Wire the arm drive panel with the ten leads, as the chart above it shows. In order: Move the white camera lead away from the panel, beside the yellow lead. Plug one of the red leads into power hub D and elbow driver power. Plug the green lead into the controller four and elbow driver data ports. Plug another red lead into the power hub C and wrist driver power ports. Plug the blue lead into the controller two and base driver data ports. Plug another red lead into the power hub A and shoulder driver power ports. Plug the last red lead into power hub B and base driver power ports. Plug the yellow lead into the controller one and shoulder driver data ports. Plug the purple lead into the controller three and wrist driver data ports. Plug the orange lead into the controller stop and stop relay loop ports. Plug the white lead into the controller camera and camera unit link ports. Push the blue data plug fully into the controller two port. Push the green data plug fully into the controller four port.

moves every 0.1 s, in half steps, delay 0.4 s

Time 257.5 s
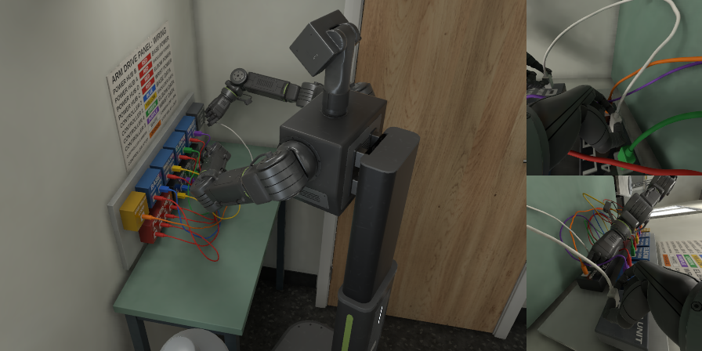C537 R448732641436576511482499402006t515526590i515551592m506538553r492536546l482535543e542695623 L440762612435574515481504402006t515475591i515450592m505462553r491464546l481465542e466710511

hold
R497498497
Rt501510496i502490494
Rt501512495i503488493
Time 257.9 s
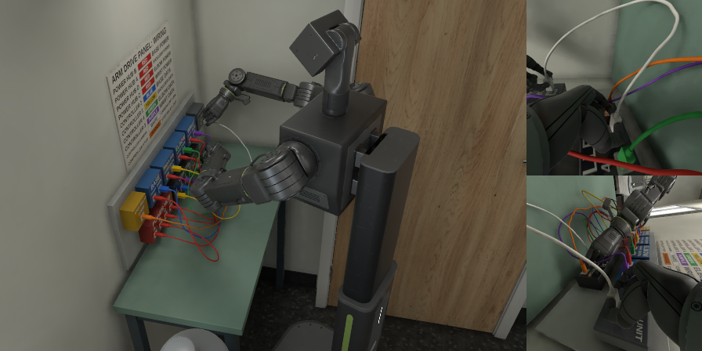C537 R446732642436576511481499402006t515526590i515551592m506538553r492536546l482535543e540695622 L440762612435574515481504402006t515475591i515450592m505462553r491464546l481465542e466710511

Rt501513494i503487492
Ri501488493
Ri499488492
Rt502515493i502486491
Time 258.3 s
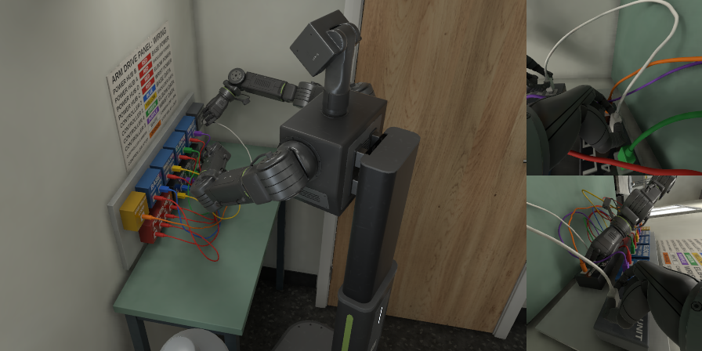C537 R446732642436576512481499402006t515526590i515551592m506538553r492536546l482535543e539694622 L440762612435574515481504402006t515475591i515450592m505462553r491464546l481465542e466710511

Rt501514494i503487493
Rt501515493i503486492
R499498496500500503500t502519490i504482488 Lt502478487i505520486
R497498497503500508500t503523487i505479485 L496500496501502507500t502476485i505522484
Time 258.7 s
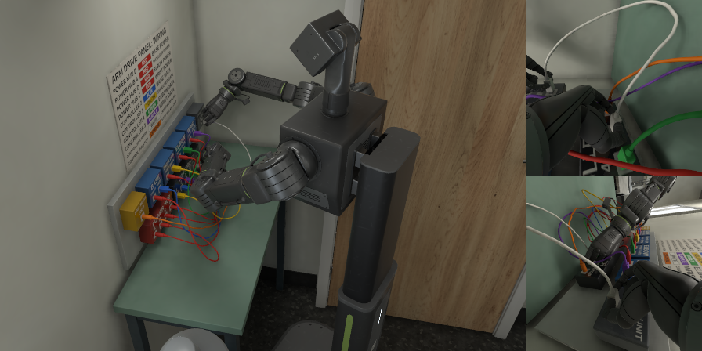C537 R446732642436576512481499402006t515526590i515551592m506538553r492536546l482535543e539694622 L440762612435574515481504402006t515475591i515450592m505462553r491464546l481465542e466710511

R497500497504502516500t503523486i505479484 L496500496501502513500t502475484i505522483
R496500499504502521500 L493500496504504518500
R493500499504502524500 L493500496504504518500
R492500500 L489500497504502516500
R489500500 L486500497501498510500e503496506
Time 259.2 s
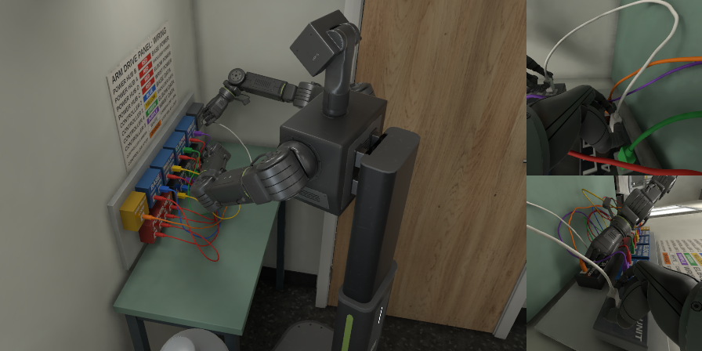C537 R445732642434574512482499402006t516526591i515551592m506538553r492536546l482535543e540695622 L440762612434573516481504402006t515475591i515450593m505462553r491464546l481465542e466710510

R484500501501498504500 L482500499501494504500e501490513
R482500501 L479500499501492501500e499486516
R480500503 L477502500500490500500e500486517
R480502503 L477502500500490500500e500486517
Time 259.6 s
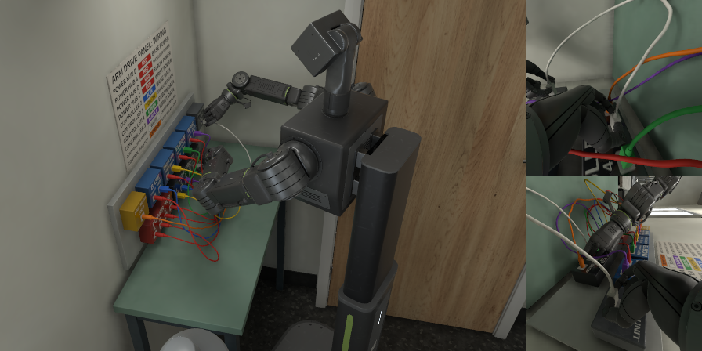C537 R445732642427567514481499402006t516526591i515551592m506538553r492536546l482535543e542698622 L440762612428567518479504402006t516474591i516450593m505462553r491464546l481465542e467712510

R479502504 L475502500e499484516
R477502503 L473502499500494500500e497484511
R477502503 L473502499
hold
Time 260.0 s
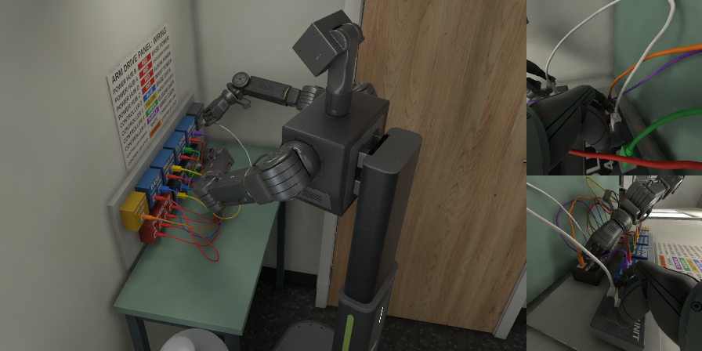C537 R445732642426566513482500402006t517527590i515551592m506538553r492536546l482535543e541698621 L439762612426566516482504402006t516474591i516450592m505462553r491464546l481465542e467710511

R489502500 L483502497
R492502500 L486502497
hold
hold
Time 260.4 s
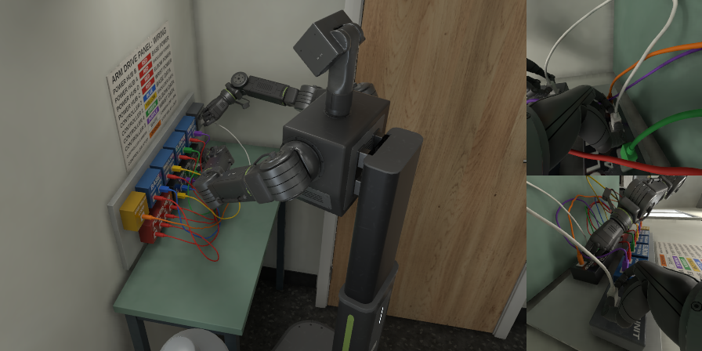C537 R443732642426566513482500402006t517526590i515551591m506538553r492536546l482535543e538697620 L438762612426566514485504401006t516474591i516450592m505462553r491464546l481465542e466708513

hold
R490502499
hold
hold
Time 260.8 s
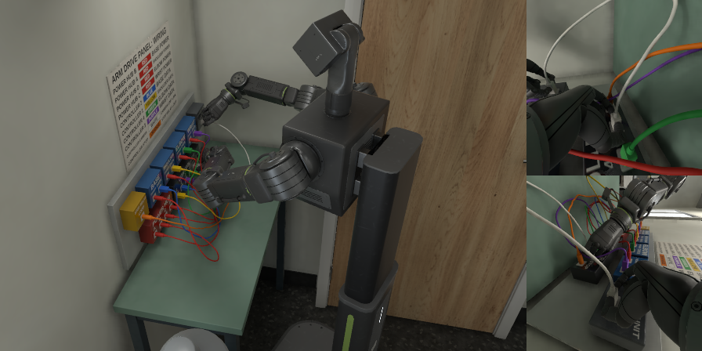C537 R443732642426566513482500402006t517526590i515551591m506538553r492536546l482535543e539697620 L438762612426566514485504401006t516474591i516450592m505462553r491464546l481465542e466708513

R496502499 L492502494
R500502497t500518490i503483490 L497502494t502476484
R501502496t500506497i501493497 L499502493t501481489i503517489m500501502r500500501l500500501
Rt500499500i500501500 L500502492t500492496i501506496m500500505r500501503l501501504
R501500496t500499500 L499500493t499501499i499497499m500502507r501503506l501503505
R501498496t500498500i500502500 L500498494t499502499i499496499m500501507r500502507l501502506
R501492496t500498500i500502500 L500492494t499503500i499496500
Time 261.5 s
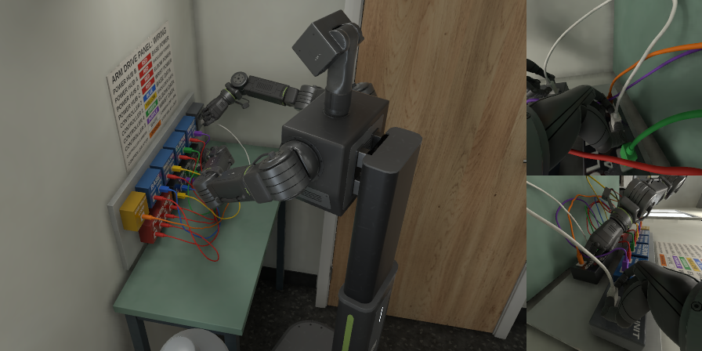C537 R443732642426566513482500402006t517526590i515551592m506538553r492536546l482535543e539697621 L438762612426566514485504401006t516474591i516450592m505462553r491464546l481465542e466708513

R504488496 L503488494i499496500
R506482497t500499500 L510482493t499503500r500500501
R508476494 L520476491497500500500r500500501
R508474494500502500500t499501500m500499504r500499501l500499501 L537466489494498500500t499503500i500501500
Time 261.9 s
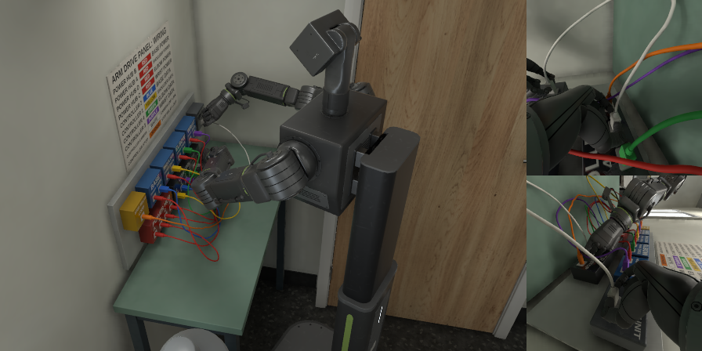C537 R443732642426566513482499402008t517524590i515553591m506538553r492536546l482535543e541698621 L438762612426566513486504401006t515475590i515447591m505464561r492467553l482468548e466709512

R507474493t498501500i499501500m500498506r500498505l500498505 L552456484492498500500t499501500
R506482494m500498506r500499504l500499503 L574448480493494499500t500499500
Rm500500505r500499506l500499502 L592442473496490496500i500501500e494498497
Rm500501504l500500501 L598438459497484494500
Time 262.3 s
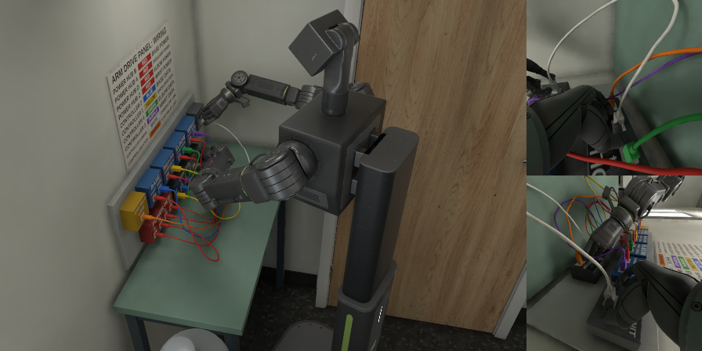C537 R444730642426566513482500402010t517523590i515554591m506538553r492536546l482535543e542697622 L439760612426566513486504401010t514476590i514443592m505464562r491467555l482468550e465709511

Rt499500500r500499504 L593438446499478496500
Rr500500502l501500501 L573448440499474496500
Rl501500501 L558458445500476497500e528538489
Rl500500501 L544464453501478499500e586594476
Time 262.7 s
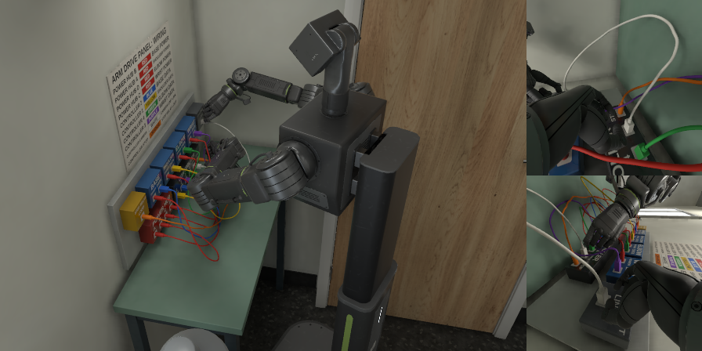C537 R445727642426566514481499402009t515524590i514555591m506536560r492534552l482533546e544697623 L451752609426567508489500401010t514477590i514445592m505464562r491467555l482468550e463708510

Rl500500501 L532472462503482500500e641626471
Rl500500501 L514484460499482501500e660620473
Rl500500501 L500496466e620578481
Rl500500501
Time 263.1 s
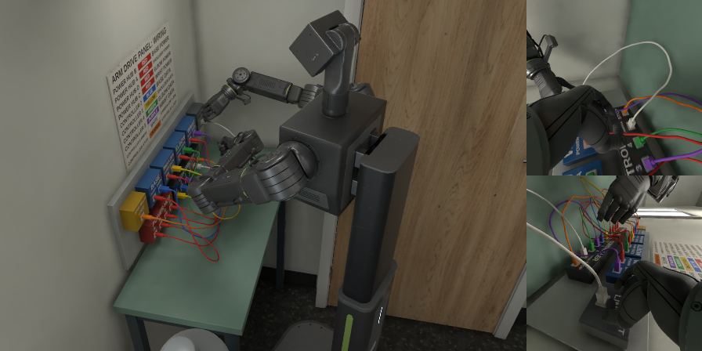C537 R445727642426566514481499402009t514524590i514555591m506537562r492534555l482533547e544697623 L462744601427568500500500400009t514476590i514445592m505464562r491467555l482468550e464710508

Rl500500501
hold
hold
hold
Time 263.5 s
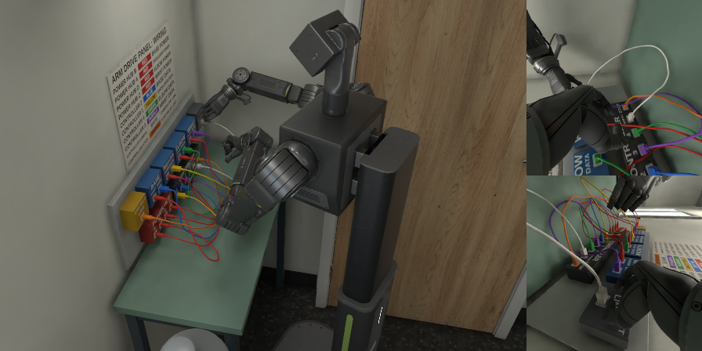C537 R445727642426566514481499402009t514524590i514555591m506537562r492534555l482533549e544697623 L466741596428569495508501400009t514476590i514445592m505464562r491467555l482468550e484728504

L501498496
hold
R501496496 L499500496500498500500
hold
